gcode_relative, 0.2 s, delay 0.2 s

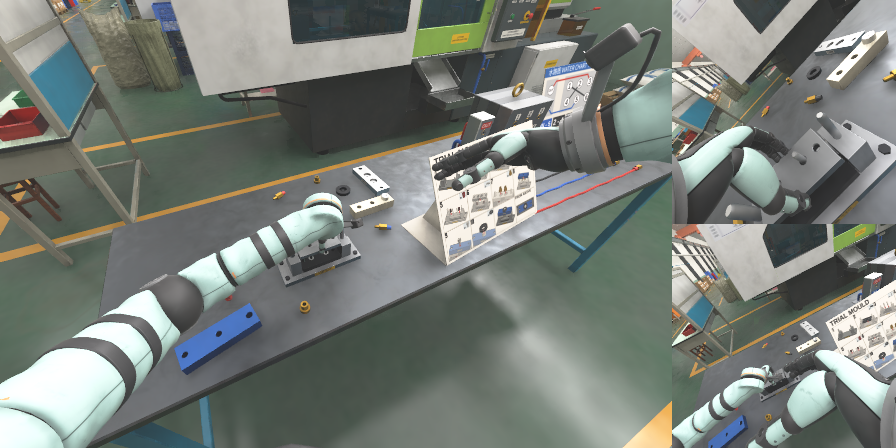R 428 -102 417, -18 86 -48, 92 -3 -40, 81, tips 13 -10 103, 18 89 104, 3 89 105. L 598 113 84, 1 -2 -100, -86 -51 0, 50, tips 12 -8 105, 19 -70 105, 3 -71 105. Base. Camera 126 8 611, 72 8 -69, 10 -99 -1

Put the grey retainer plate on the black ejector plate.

T2 G91 G1 X-0.3 Y-0.1 Z-7.1 A0.0 B0.1 C0.4 S34.9
